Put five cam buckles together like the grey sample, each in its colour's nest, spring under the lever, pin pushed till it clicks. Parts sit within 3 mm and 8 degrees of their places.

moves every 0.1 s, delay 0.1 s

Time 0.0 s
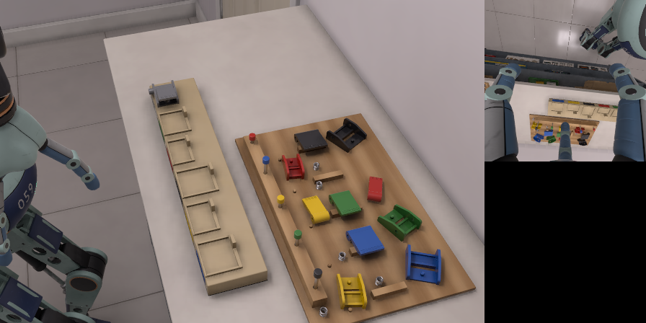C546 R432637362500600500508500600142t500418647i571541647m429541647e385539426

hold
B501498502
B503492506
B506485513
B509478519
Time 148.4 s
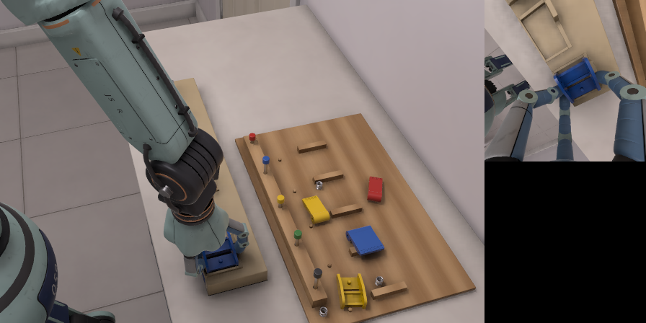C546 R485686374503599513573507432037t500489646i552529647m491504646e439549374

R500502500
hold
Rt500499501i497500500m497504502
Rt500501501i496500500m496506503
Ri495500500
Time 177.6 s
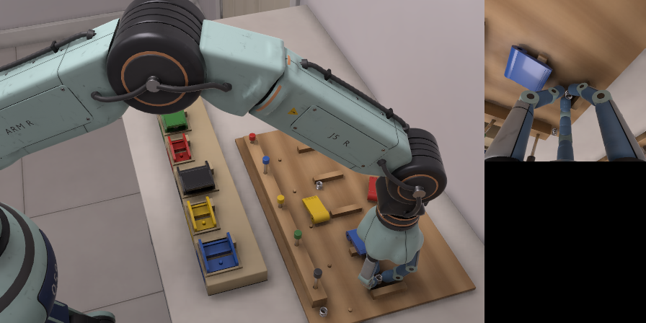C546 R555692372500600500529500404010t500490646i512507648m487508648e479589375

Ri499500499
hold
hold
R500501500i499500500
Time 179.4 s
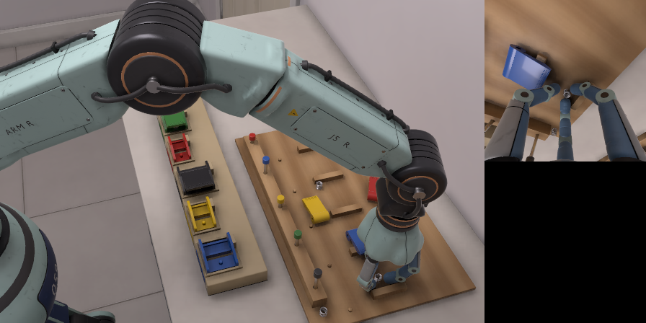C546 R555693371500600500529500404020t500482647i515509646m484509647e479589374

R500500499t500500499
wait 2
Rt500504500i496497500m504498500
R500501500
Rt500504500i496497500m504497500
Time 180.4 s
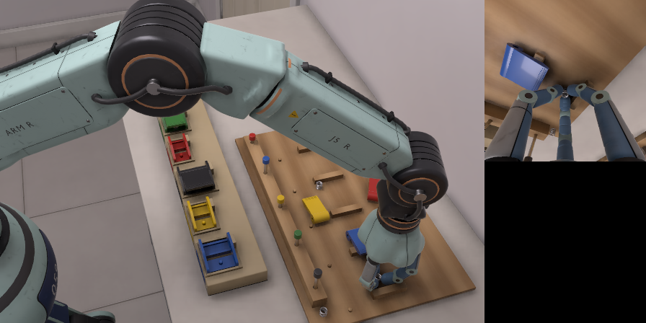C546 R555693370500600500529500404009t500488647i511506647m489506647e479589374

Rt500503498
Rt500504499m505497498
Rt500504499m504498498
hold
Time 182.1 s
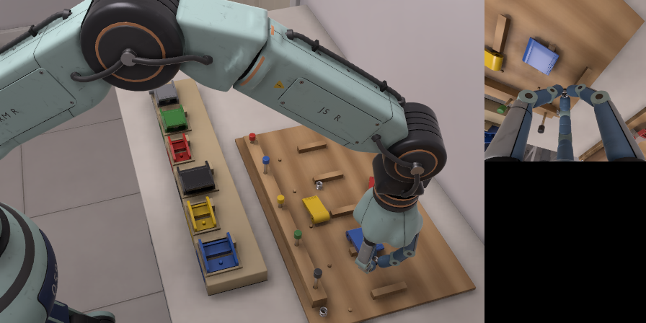C546 R550678371500600500529500404008t500487647i510506646m490506647e471577374

R468480502
R462488503t500504498i498498499
R458494503i499499500
R456498503
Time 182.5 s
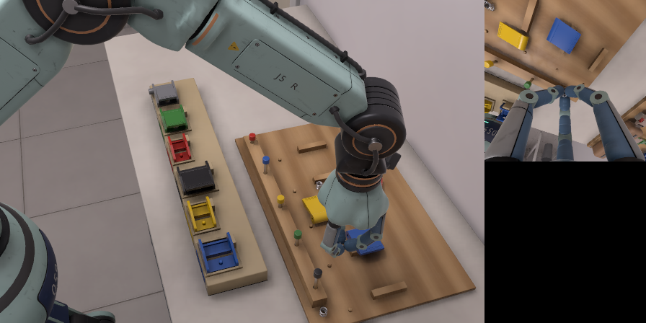C546 R534672372501600500529500404004t500489646i508504646m491505646e459563375

R456500503
R456501502
R457501502
R457501503
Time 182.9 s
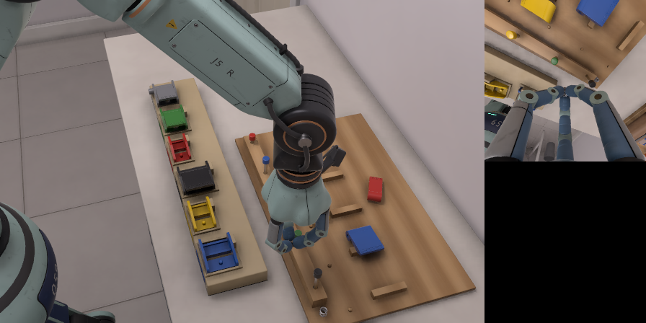C546 R515672373501600500529500404004t500490646i509504646m491505646e447554376

R458504504
R461509504
R468515503
R475520502
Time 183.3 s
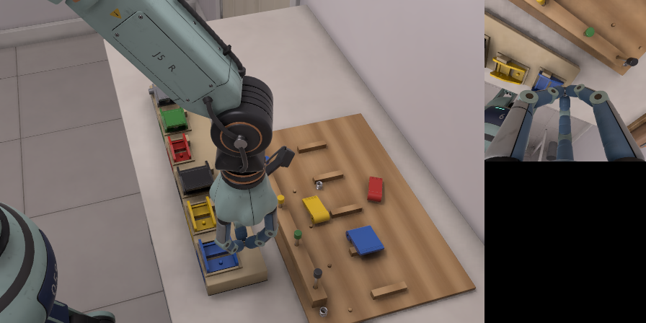C546 R496677374500600500529500404004t500490645i509504646m491504646e439549377

R484520501
R491517501
R495512501t500502499i497499498
R498507500500501500500
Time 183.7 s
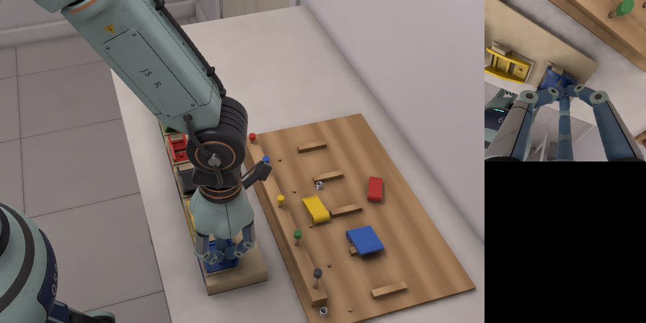C546 R493683375500600500529500404004t500490645i509504646m491504646e441550377

hold
hold
hold
R499501498i498498499m503500499
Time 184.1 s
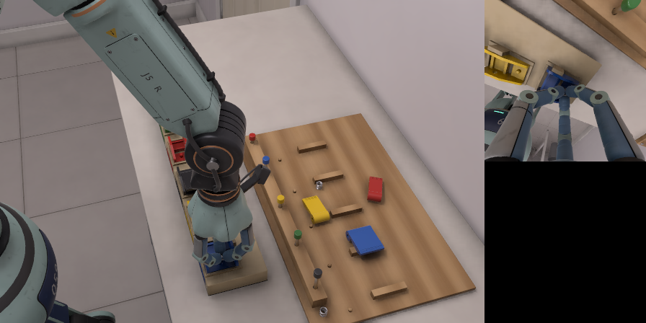C546 R493684375500600500529500404004t500490645i508505646m490504646e442550377

R497501496
R498502496
R499502498
hold
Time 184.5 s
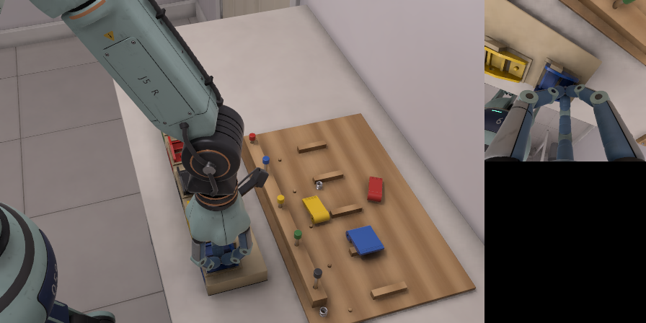C546 R492684373500600500529500404004t500490645i509505646m491505646e442551376

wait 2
R500501501
hold
R500501500
R499502499
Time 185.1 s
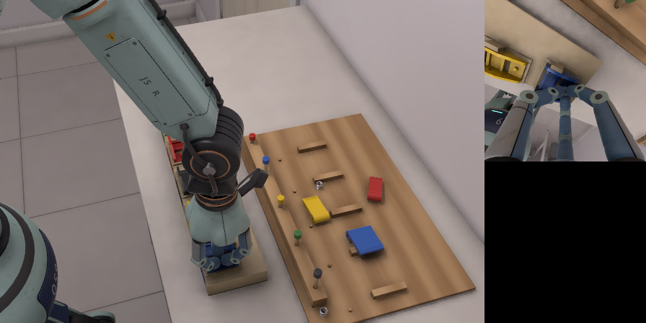C546 R492685373500600500529500404004t500490645i509505646m491505646e442551377

R499502499
hold
R500501500
hold
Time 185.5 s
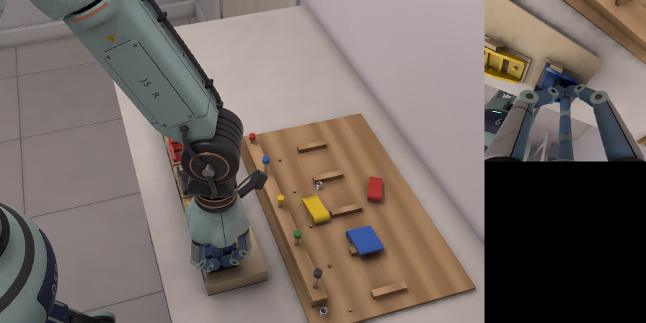C546 R492685373500600500529500404004t500490645i509505646m492505646e442551376

hold
Ri498498499m500499500
Rt500501500i499499500
R500499500t500499500i501501500m499501500
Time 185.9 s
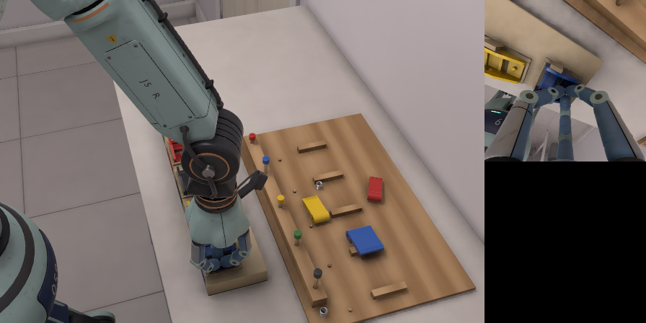C546 R492685373500600500529500404004t500490645i509505646m491505646e443551376

Rt500497500i503502500m497502500
Rt500497500
Ri503501500
Rt500498500i502501500m498501500
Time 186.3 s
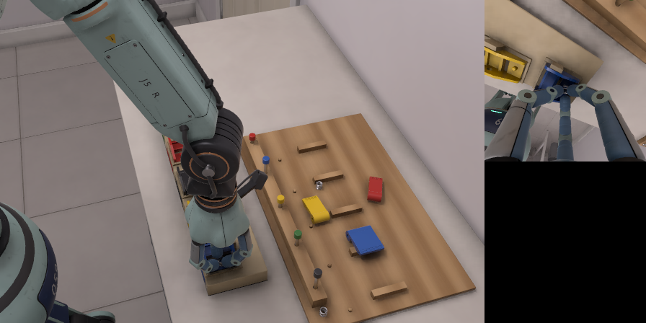C546 R492685373500600500529500404010t500487646i511507646m489507646e442551376

Ri502501500
Rt500498501m498501501
Rt500499501
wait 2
R500498500
R500495500
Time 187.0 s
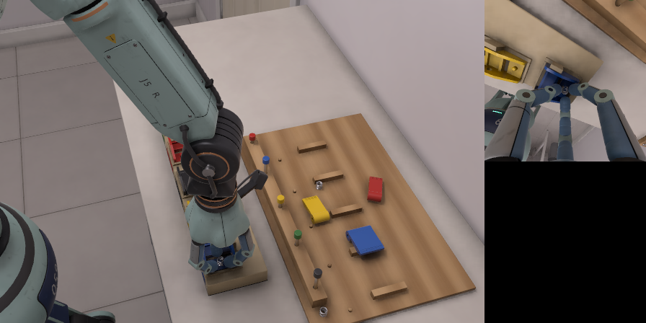C546 R492685373500600500529500404014t500485647i513508646m487507646e442551377

R500491500
R500489501
R500493501
R500498500
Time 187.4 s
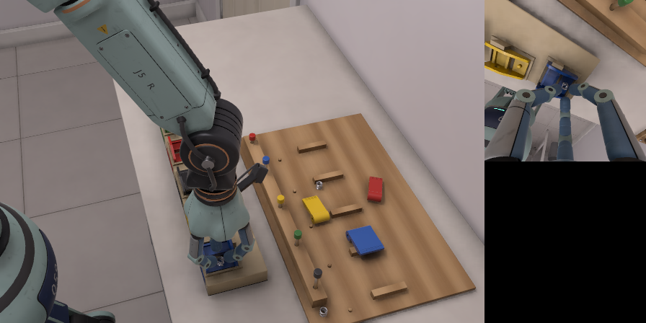C546 R491681373500600500529500404015t500485647i513508646m487508647e439549377

hold
hold
R501497500t500494500i505503500m495503500
R503494501t500482500i516509500m484509500
R510488502t500479500i518511501m482511500
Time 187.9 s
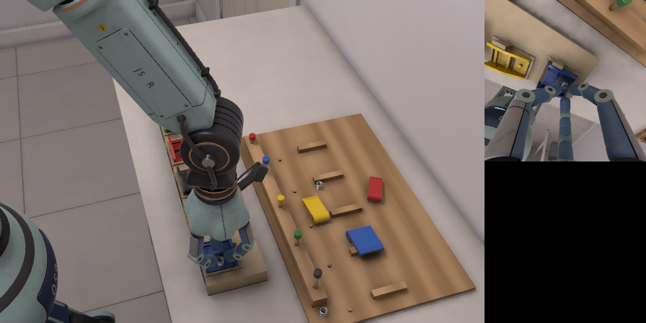C546 R492680373500600500529500404021t500481647i516509646m484509647e439549377

R518483504499500500500m486508500
R528483506498500499500
R536486507498500499500i503502500
R542490509498500499500
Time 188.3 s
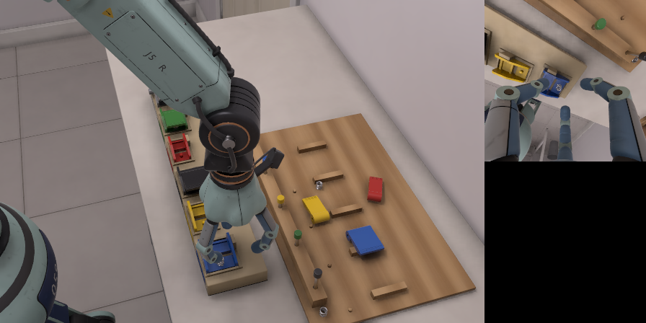C546 R501674375501600498529498404058t500463647i532518647m468518647e441550378

R544496510497499499500
R545499510497500499500
R546500510497500499500
R546501510497500499500
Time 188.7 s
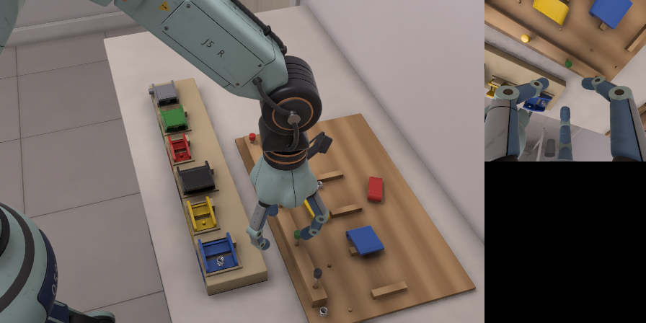C546 R520672380501600494529494404059t500462647i533519647m468519647e452558380

R546501511497500498500
R546504510
R543509509498500498500
R537517508498500499500
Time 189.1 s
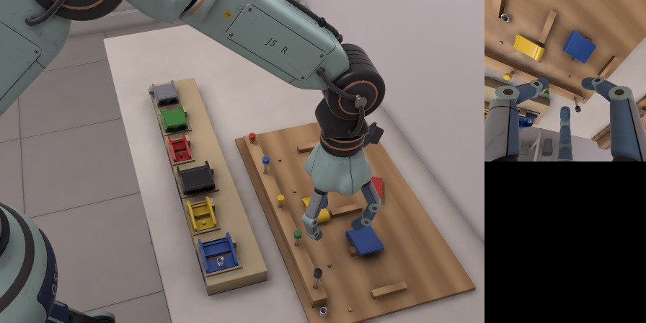C546 R540673384502599490529490405059t500462647i533519647m468519647e465570383

R530522506498500499500
R520522504
R511518502
R505512501
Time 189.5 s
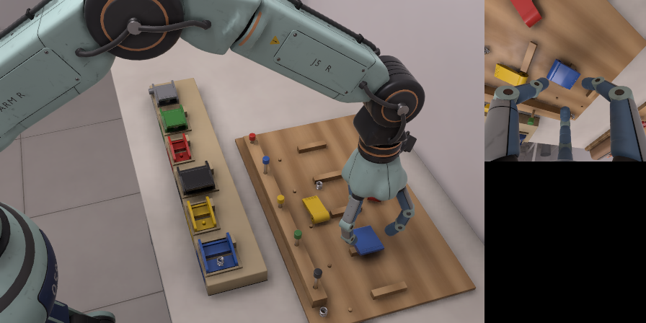C546 R552681386503599488528487405059t500462647i533519647m468519647e473581385

R502507500500499499500
hold
hold
hold
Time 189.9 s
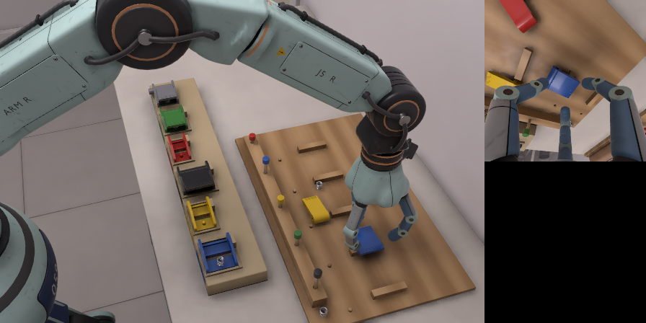C546 R553684387504599488529487405059t500462647i533519647m468519647e474582385

Rt500496500
hold
Rt500496500
Rt500496500
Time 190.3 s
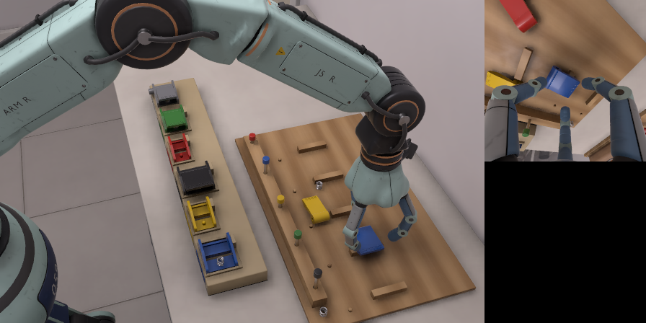C546 R553684386504599488529487405062t500459647i533519647m468519647e474582385

Rt500496500
hold
Rt500499500
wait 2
R500504500499501500500
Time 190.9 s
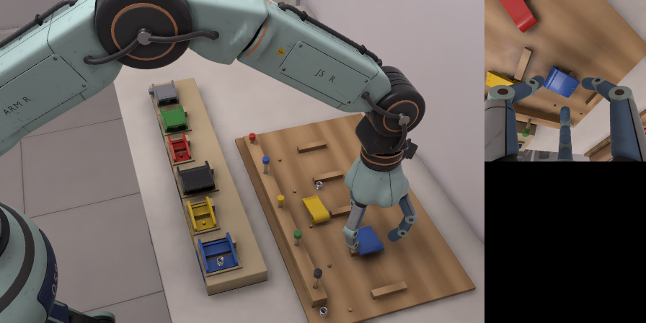C546 R553684386504599488529487405064t500455647i533519647m468519647e474582385

R500508499
R500509499
R500509499
R500509500
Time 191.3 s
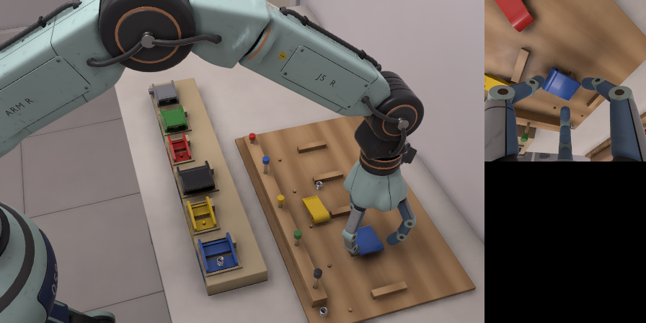C546 R553687386504599487528486405064t500455647i533519647m468519647e475583385

R500508500500501500500
R500507500
R500505500
R500503500
